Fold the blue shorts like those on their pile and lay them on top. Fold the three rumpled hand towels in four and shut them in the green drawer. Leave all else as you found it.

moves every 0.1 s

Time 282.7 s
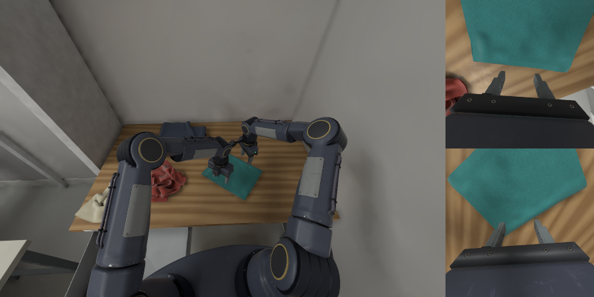C548 R536680393500600500455500589060e576585336 L503683364500600500583500445060e454581320 E488548

R488514512500481500500 L507511505
R490514512501481500500 L506511504
R490515510501481500500 L506511504
R492515508501481500500e494522508 L505512503
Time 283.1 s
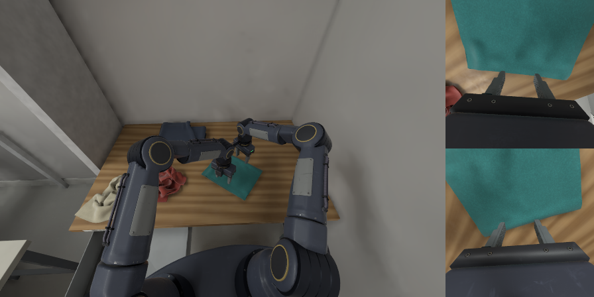C548 R532687398499600500432500574060e572593340 L506688366500600500583500445060e458586321 E488548

R494515505501481500500 L503513501
R496516503500483500500 L502514501
R498514500500490500500 L501513500
R499514499 L500512500
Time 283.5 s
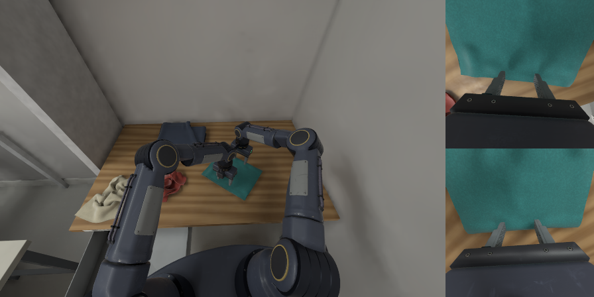C548 R530694400499600499417500556060e571600342 L508694367500600500583500445060e460591323 E488548

R499513499 L499512499
R499512499 L499513498
R499509499 L499510499
R499507499 L500507499
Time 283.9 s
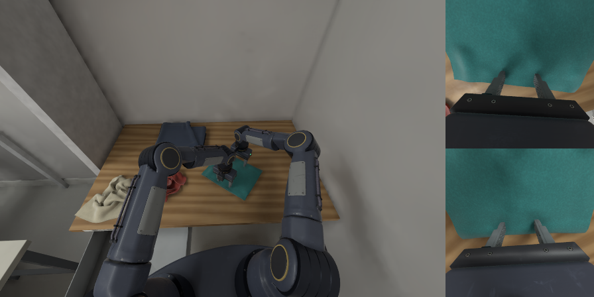C548 R530699400499600500417500556060e570603343 L507699367500600500583500445060e461594324 E488548

L499505499
L499504499
hold
R500504499
R500504499500500500490 L499504499500500500490
L499504499500500500490
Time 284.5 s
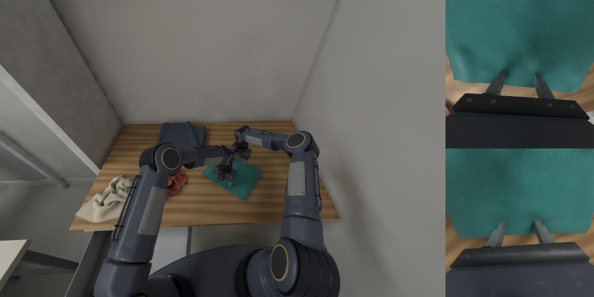C548 R530699401499600500417500556059e570604344 L508699368500600500583500445059e461594324 E488548

L499504499500500500490
L499504499500500500493
hold
R499504498500500500497 L499504498
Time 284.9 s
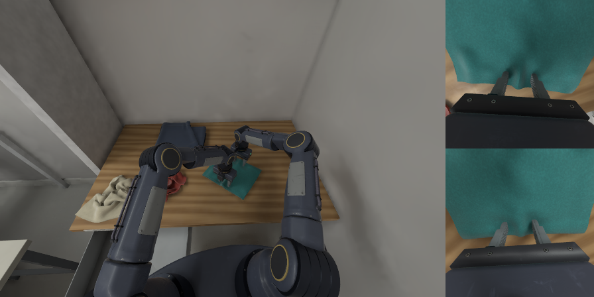C548 R530699401500600500417500556050e570604344 L508699368500600501583500445046e461594324 E488548

hold
R500504498
R500504498500500500490 L499504498499500500490
hold
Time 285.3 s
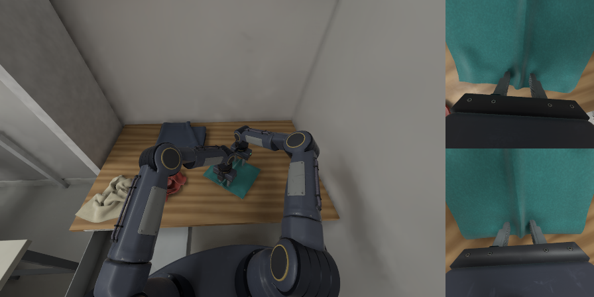C548 R530699401500600500417499556038e570604344 L508699368500600500583500445037e461594324 E488548

R500504498500500500497 L499504498500500500497
hold
R500504498499500500490 L499504498500501500490
hold
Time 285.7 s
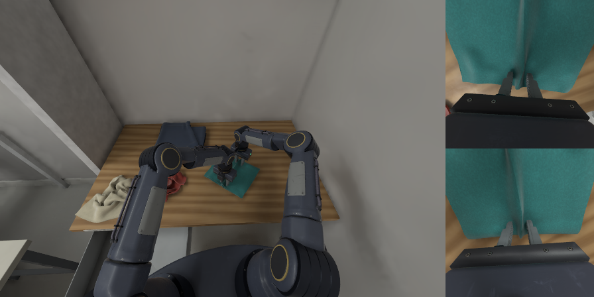C548 R530699401500600501417499556028e570604344 L508699368500600501583500445027e461594324 E488548

R500504498500500500497 L499504498499500500497
hold
R500504498500500500490 L499504498500500500490
R500504498499500500490 L499505498500500500490
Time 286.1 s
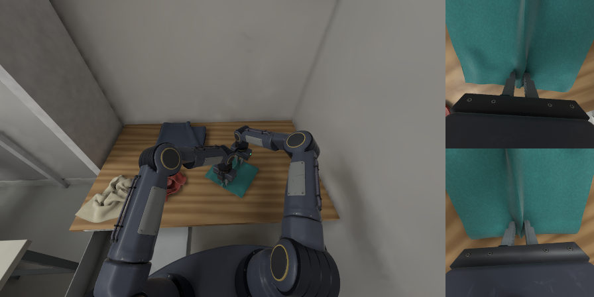C548 R530699401500600501417499556018e570604344 L508699368501600500583500445017e461594324 E488548

R500505498499500500493 L499505498500500500495
hold
R500505498500500500494 L498505498499500501493
R500505498500500500494 L499505498499500501493
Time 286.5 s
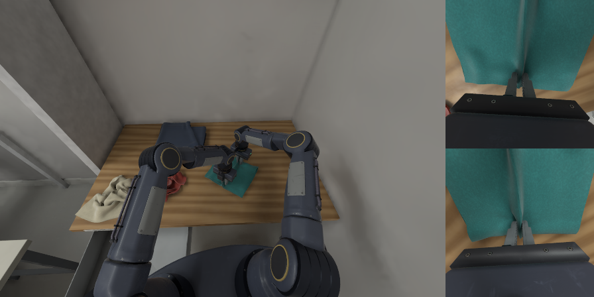C548 R530699401500600500417499556010e570604344 L508699368500600501583500445010e461594324 E488548

R500505498500500500495 L499505497499501500495
R500505498499500500495 L499505497500501500495
L499505497500500500495e497506502
Le499506502
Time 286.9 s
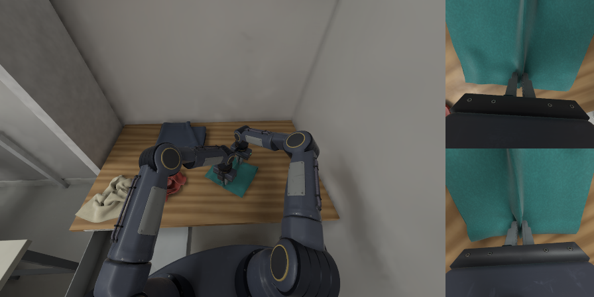C548 R530699401499600500417499556009e570604344 L508699368500600501583500445009e460595324 E488548

hold
hold
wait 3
R500501498 L499501497
R501496498 L499496497
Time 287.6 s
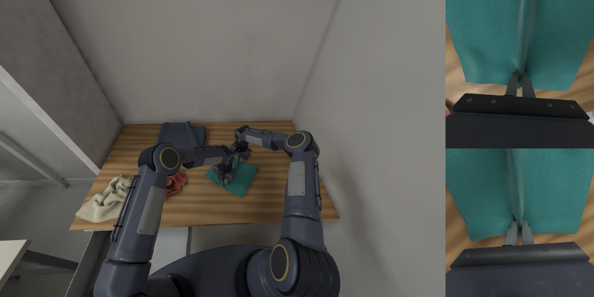C548 R530698401499600500417500556009e570603343 L508699368500600501583500445009e460594324 E488548

R500489498 L499490498
R500482498 L499483498
R499478498 L499479497
R500477499 L499477498
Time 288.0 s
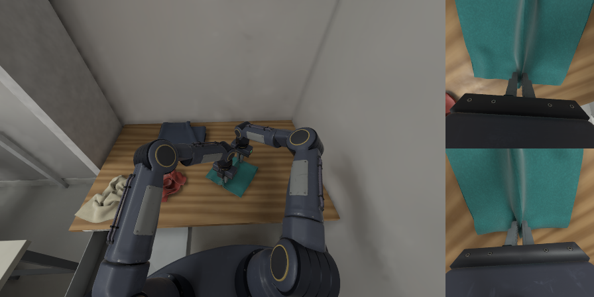C548 R530691400499600500417500556009e571599342 L507692367500600501583500445009e459590323 E488548

R499474498500502500500 L498475498499502500500
R499470498500504500500 L497471498499504500500
R498464496500505499500e503481493 L495465497500505500500
R498462493500506499500 L493463496500506500500
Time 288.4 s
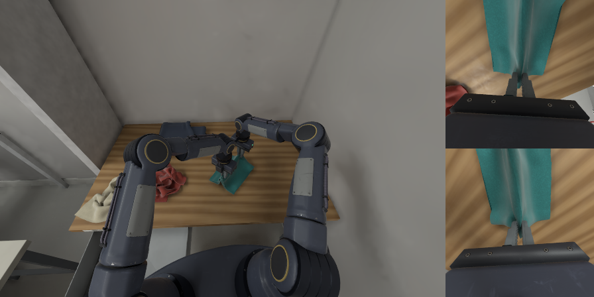C548 R530679399500600500420500560009e572592340 L506679367500600500580500441009e456583320 E488548

R498460491500507500500 L490461495500506500500
R497462488500507500500 L488462494500507500500
R496464485500507500500 L485464493500508500500e482482491
R494467483500509500500 L482467492499509501500e480485491
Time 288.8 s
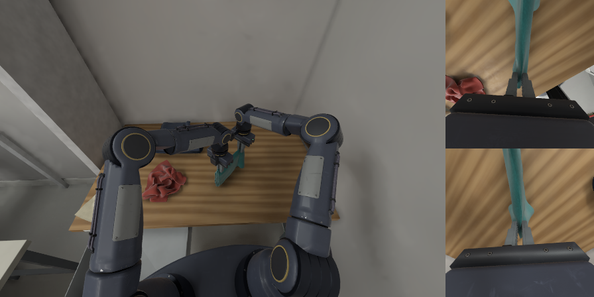C548 R529665395499600500425499566009e573581335 L502665365501600501575500434009e450573316 E488548

R490472480500513500500 L477472492500513500500
R486479478499516500500 L473479491500516500500
R482483475499517500500 L468484489500517500500
R479486472500517499500 L465486489499516500500
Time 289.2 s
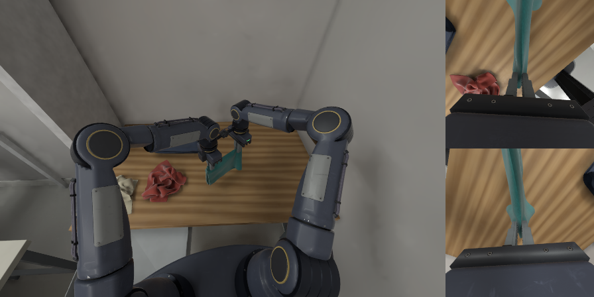C548 R524656387499600500440499580009e573572330 L492656362501600501560500420009e439567311 E488548

R477488470500516499500 L463488489500516500500
R475490469500515500500 L463490489500515500500
R475491469500515500500e492489494 L464492489500515501500
R475493468500516500500 L464494489499515501500
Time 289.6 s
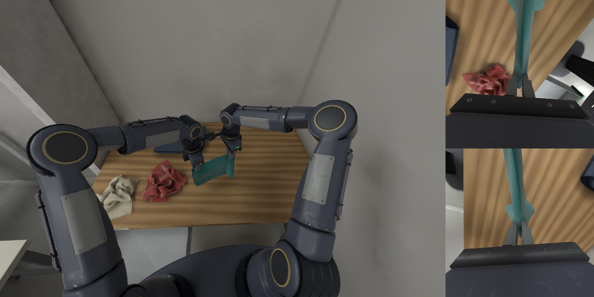C548 R512651373500600501461499592009e570565327 L475651358500600500539500408008e427562305 E488548

R476496469499516500500 L468496489500516500500
R477498469499517500500 L471497490500516500500
R477499468500518500500 L472498490500517501500
R478500468500518500500 L474499490500518501500
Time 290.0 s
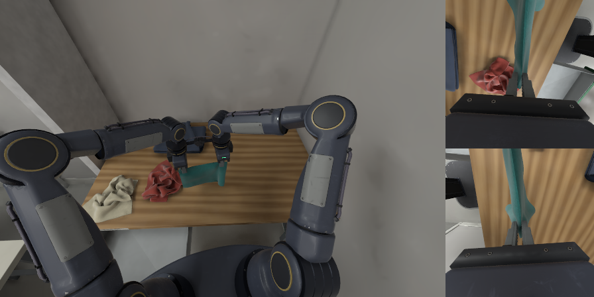C548 R502650360500600501484499599008e565560324 L463650354500600500517500401008e418560299 E488548

R478500468500517500500 L476500490500518500500
R478499468500517500500 L478500491500517500500
R479499467500518500500 L479499491500517500500
R479499467500518501500 L480499491500518500500e483502490
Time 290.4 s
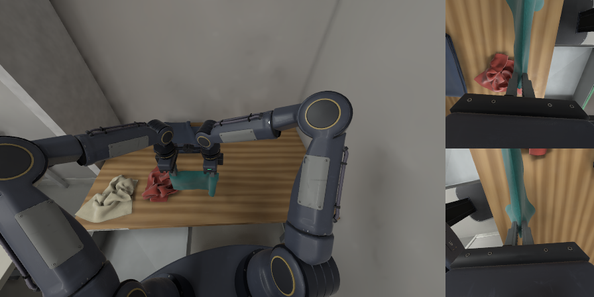C548 R493650347500600501509499600008e558555321 L453650351500600500492500400008e412559293 E488548

R479499466499517501500 L481499491500518500500
R481499468499516500500 L483500492500517500500
R485500473500514500500 L487499493500514501500
R489499479500511500500 L491499495500510501500
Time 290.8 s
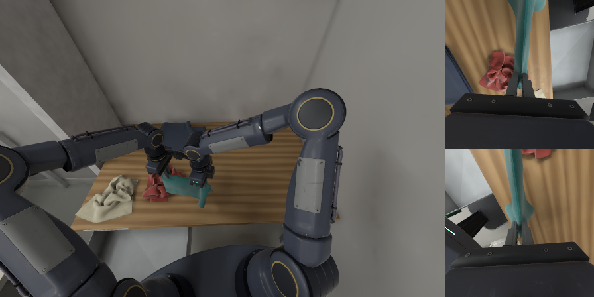C548 R486650337500600501528499596008e552552319 L447651348501600500472500404008e406560289 E488548

R495499488 L496499497500506500500
hold
hold
R502500500
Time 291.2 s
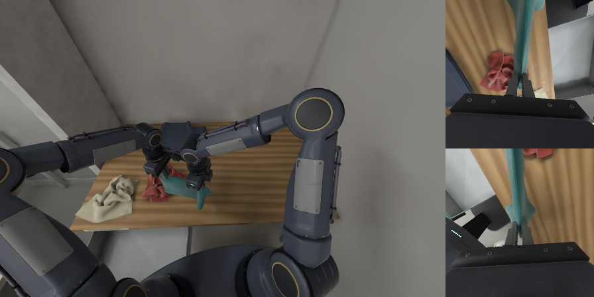C548 R484650334499600500532500595008e550551318 L446651348501600500468500405008e405560289 E488548

hold
hold
hold
hold
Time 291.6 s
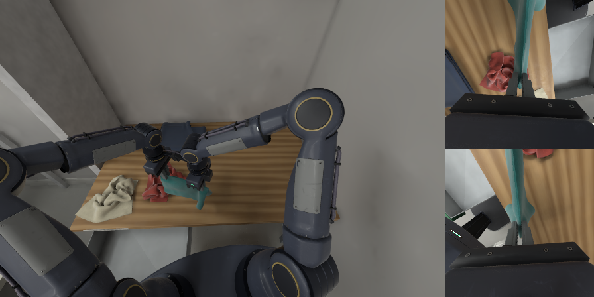C548 R484650334499600500532500595008e550551318 L446651348501600500468500405008e405560289 E488548

hold
hold
hold
hold
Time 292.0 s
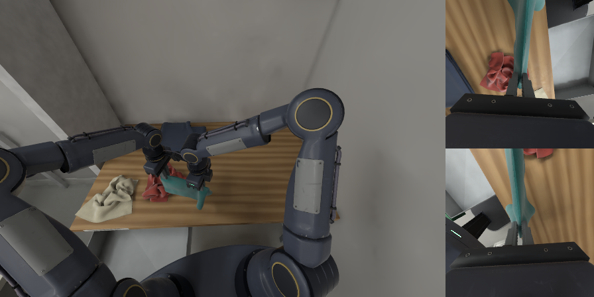C548 R484650334499600500532500595008e550552318 L446651348501600500468500405008e405560289 E488548

hold
hold
B499500501
B493503509
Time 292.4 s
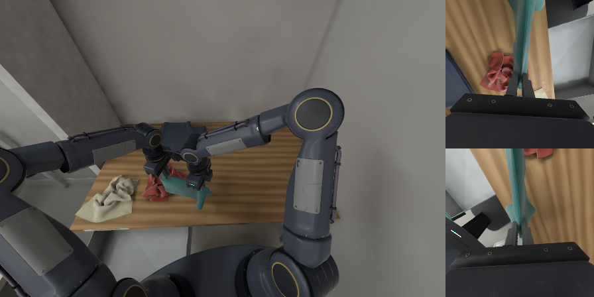C548 R484650334499600500532500595008e550552318 L446651348501600500468500405008e405560289 E488548

B482509525
B469515542
B458520556
B451523565
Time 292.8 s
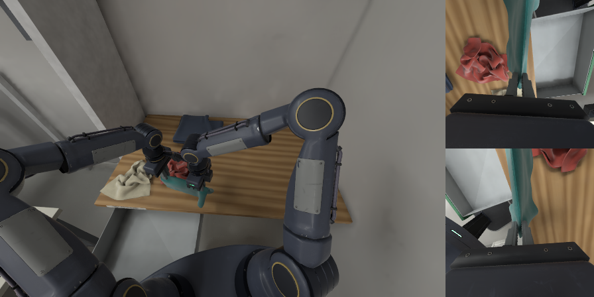C548 R484650333499600500532500595008e550551316 L446651347501600500467500406008e405559287 E488548

B450523567
B451522566
B458519556
B467516545
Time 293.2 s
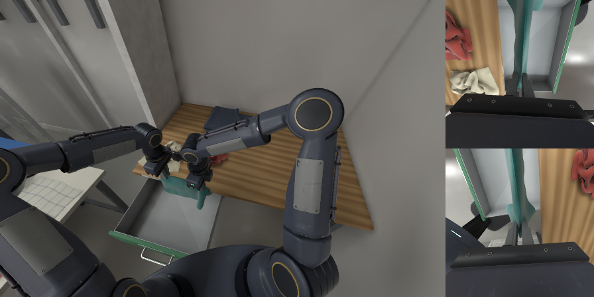C548 R485650334500600501533500594008e552551320 L446651348501600500467500406008e407560293 E488548

L502499500500499501500 B480510527
L502500502
hold
hold
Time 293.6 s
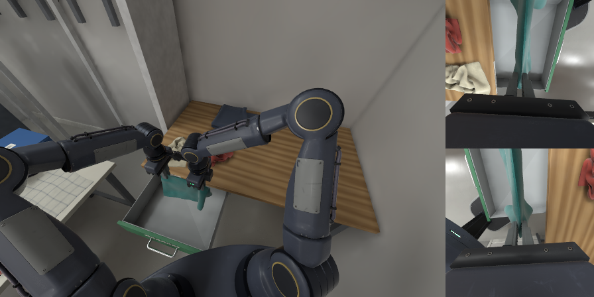C548 R485650334500600500533500594008e550552318 L446651348500600500467500406008e405560289 E488548

hold
hold
hold
hold
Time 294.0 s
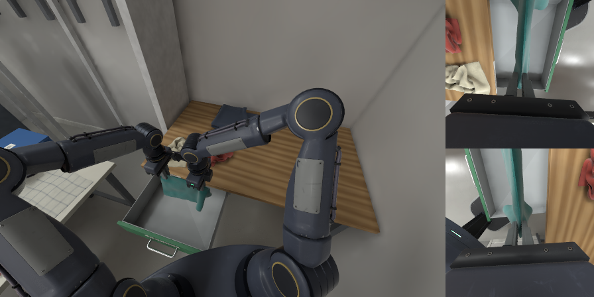C548 R484650334500600500533500594008e550551318 L446651348500600500467500406008e405560289 E488548

R501500499500500500500
hold
R501499499
R501499499500500500500 L501499499500500500500
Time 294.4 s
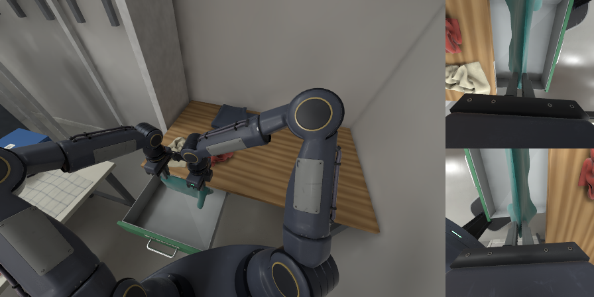C548 R484650334500600500533500594008e550551318 L446651348500600500467500406008e405560289 E488548

hold
hold
hold
hold
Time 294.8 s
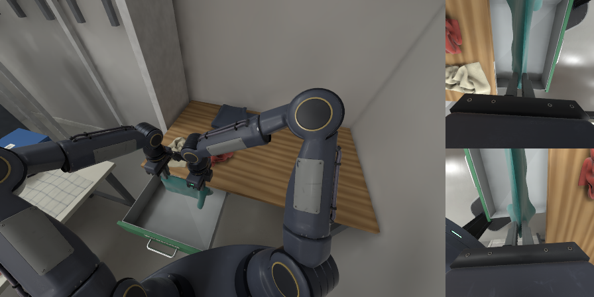C548 R484650334500600500534500594008e550551318 L447651348500600500467500406008e405560289 E488548

hold
hold
R494503495499499500500 L493503495499500501500
R487508490498499501500 L486508490498500501500
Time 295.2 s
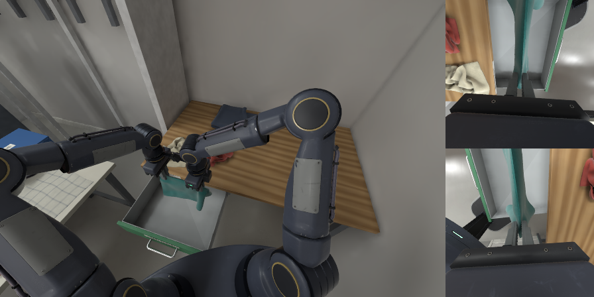C548 R483651333499600500533500594008e549552318 L445651347500600499466499406008e405560289 E488548

R480514486497499501500 L478514485497499501500
R476518483495499502500 L474519482496499502500
R475522482495499502500 L473523482495499502500
R476525482494499502500 L474526482494499502500
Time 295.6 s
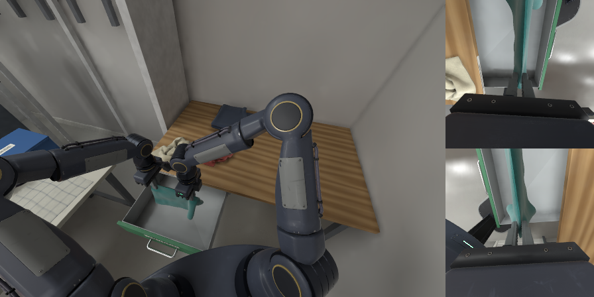C548 R473660326497600493532507594008e540557323 L434660340498600493467492406008e401561286 E488548

R479528482494499502500 L477528482494499503500
R482530482494499502500 L481529483494499503500
R484532483494500502500 L483531483494499503500
R486534484493500502500 L485534484494500503500
